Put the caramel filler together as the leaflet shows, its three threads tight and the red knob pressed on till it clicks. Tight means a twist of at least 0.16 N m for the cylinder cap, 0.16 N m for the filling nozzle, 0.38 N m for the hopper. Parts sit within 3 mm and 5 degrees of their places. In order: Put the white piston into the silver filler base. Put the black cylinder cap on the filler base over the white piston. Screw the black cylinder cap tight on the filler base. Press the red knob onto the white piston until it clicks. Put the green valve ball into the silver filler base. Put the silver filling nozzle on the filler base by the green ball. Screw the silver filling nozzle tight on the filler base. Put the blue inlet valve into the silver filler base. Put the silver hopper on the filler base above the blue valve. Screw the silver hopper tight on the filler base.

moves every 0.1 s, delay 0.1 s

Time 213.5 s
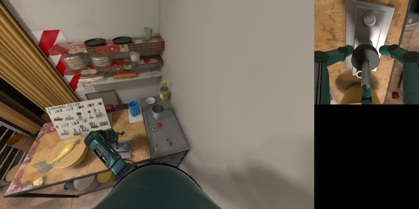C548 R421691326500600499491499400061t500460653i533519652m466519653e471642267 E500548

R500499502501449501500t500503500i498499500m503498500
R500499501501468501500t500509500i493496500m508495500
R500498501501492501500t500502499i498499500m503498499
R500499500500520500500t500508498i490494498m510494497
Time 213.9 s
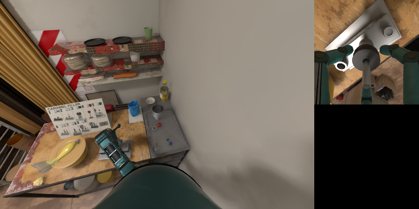C548 R421690326500600500548500412053t500465653i530517652m470517653e476644265 E500548

R500500499500543500500t500501500i498499500m501499500
R499500500500554500500t500499500i500500501m500500501
R499501500500555500500t500506499i493496498m508495498
R499500500500555500500t500514496i484491493m517490493
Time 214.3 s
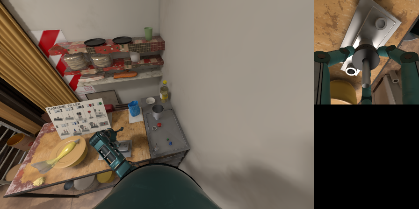C548 R421690326500600499487499401051t500465652i528516653m471517653e468641268 E500548

R500500501500555499500t500519493i477487489m523487489
R500499501500555499500
R500499500500551499500t500513496i484491493m517490493
R501498501500531500500t500504499i495497498m506497498
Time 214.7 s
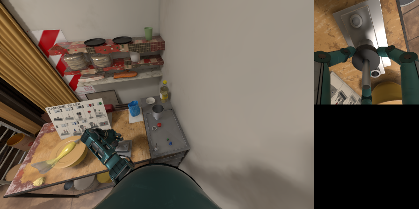C548 R421691326500600500413500450047t500467652i527515652m472516652e458632276 E500548

R501498501500506500500t500499500i501500500m499500500
R501498500500478500500t500498500i501501500m499501500
R500499500500456500500t500498500i501501500m498501500
R500500499500447500500t500497500i501501500m498501500
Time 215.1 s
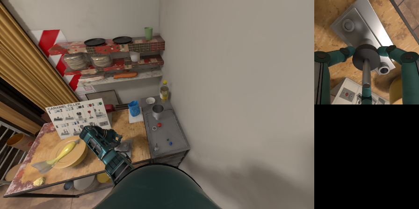C548 R421690326500600500421500438051t500465652i529517652m471517652e460635273 E500548

R500501500500446500500t500496500i503502500m496502500
R500501500500446501500i504502500
R501500500500446501500
R501500500501446501500i502501500
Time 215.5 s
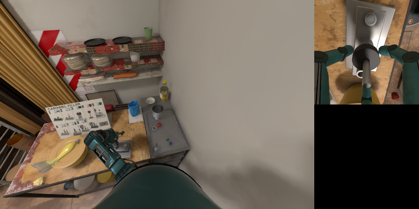C548 R421690326500600499492499400059t500461652i532518652m467519652e471642267 E500548

R501500501501450501500t500502500i498499500m502499500
R501500501501468501500t500508500i493496500m507496500
R500500501500491500500t500502500i499500500m501499500
R500501499499520500500t500505499i493496498m507496498
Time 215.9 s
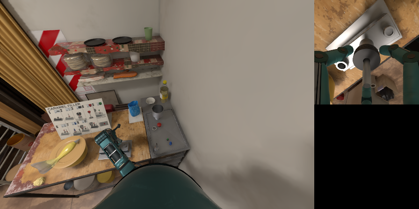C548 R421690326500600501548500412052t500465652i529517652m470517652e476644265 E500548

R500501499499544500500t500511497i486492495m515491495
R500501499500554500500t500519494i477487490m523486490
R500500500501555500500
R500500499500555499500
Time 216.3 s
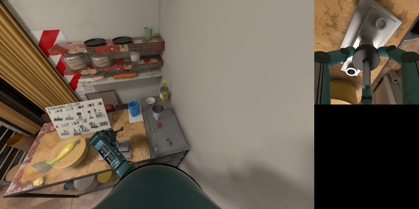C548 R421691326499600500487500401047t500467652i527516651m473516651e469641268 E500548

R500499499500555499500
R500500499500555500500
R500500499500551500500
R500499499500531499500
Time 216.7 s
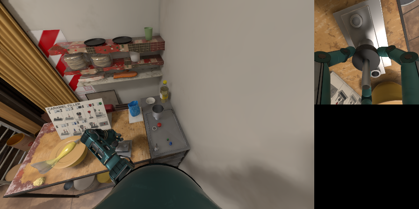C548 R421691326499600501418500443047t500467652i527516651m472516651e458633275 E500548

R500499499499511499500
hold
R501499499
Rt500513496i484491494m516490494
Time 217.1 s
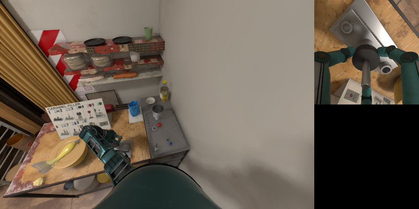C548 R421691326501600500409501459047t500467652i527516651m472516651e456631277 E500548

Rt500504499i495497499m506497499
R501500500500495500500t500499500i501500500m499500500
R501500500500476501500t500499500
R501501500500456501500t500498500i501501500m499501500
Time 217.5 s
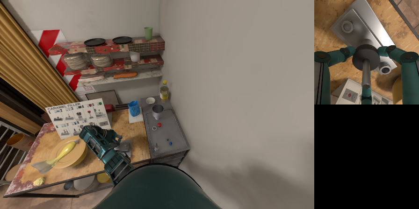C548 R421691326500600500416500446051t500466652i528516652m471517652e458633275 E500548

R500500500500447500500t500498500i502501500m498501500
R500499500500445500500t500496500i503502500m497502500
R500500500501445501500
R501501500501446501500i503502500m498501500
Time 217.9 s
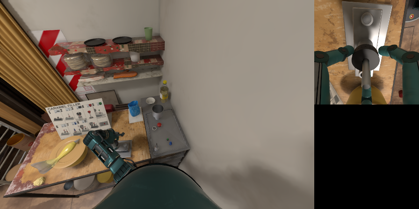C548 R421691325500600499492499400058t500462652i531518652m468519652e469641268 E500548

R501500500500446501500m498501500
R501499501500450501500t500502501i499499501m502499501
R500498501501468501500t500508501i493496501m507496501
R500499501501492501500t500501500i499499500m502499500
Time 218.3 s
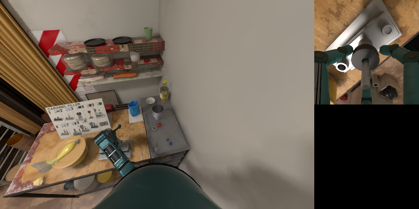C548 R421690326500600500547500412055t500464653i531518652m469518653e476644265 E500548

R500500500500521500500t500509498i490494497m511494497
R500501499499543500500t500515495i483490493m517490493
R499500500500553500500t500521492i478487490m523487489
R499500500500555500500m522487490
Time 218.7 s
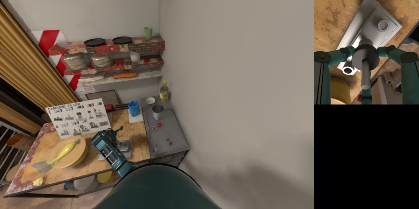C548 R421691326500600499497499400048t500466652i526515651m472516652e471642267 E500548

R499500500500555499500t500519493
R499499501500556499500
R500500501500555499500
R501500501500551499500t500514495i485491494m516490493
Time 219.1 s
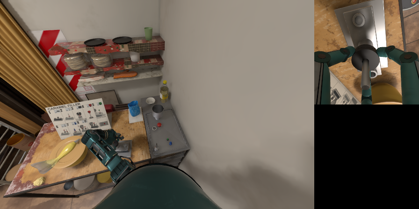C548 R421691326500600500418500442047t500466652i526515651m472516652e460635274 E500548

R502499501500531499500t500505499i495497499m506497499
R502499501500507500500t500499500i501500500m499500500
R502500501499479500500t500499500
R502500501499456500500t500498500i501501500m499501500
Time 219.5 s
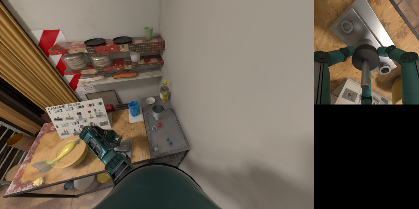C548 R421691326500600500416500446052t500465652i529516652m471517652e459633275 E500548

R501500500500447500500t500498500i501500500m498501500
R501500500500446500500t500496500i503501500m497502500
R500501500500445500500t500498500
R500500500500445501500i503502500m498501500
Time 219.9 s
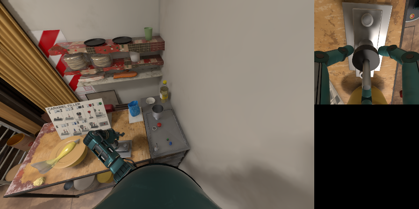C548 R421691326501600499481499402057t500461652i530518652m468518652e468641268 E500548

R500500499500446501500i503502500m498501500
R500500500501450501500t500503500i498499501m502499500
R500500501501468501500t500508500m504498500
R500499501500492501500t500505500i495497500m505497500
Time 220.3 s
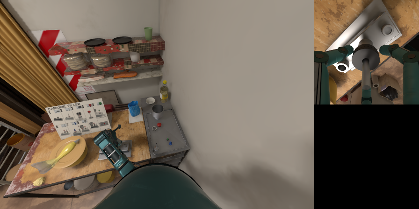C548 R421691326501600501547500412055t500465652i531518653m469518652e476644265 E500548

R500500500499520501500t500505500i495497500m504498500
R500501499499543500500t500499500i495497500m499500500
R500500500500554500500t500504499i496498499m504497499
R500500500501555500500t500512496i488493495m513492495
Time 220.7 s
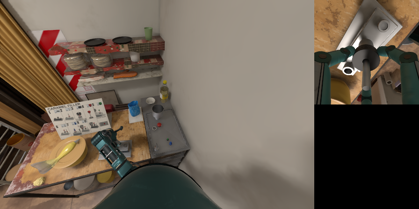C548 R421691326500600499497499400050t500466653i527516653m470517653e471642267 E500548

R499499500501555499500t500519493i480488490m522487491
R499499500500556499500t500520492i478487489m523486489
R499499500500555500500t500519493i479488490
R500498500500551500500t500514495i484491493m517490493
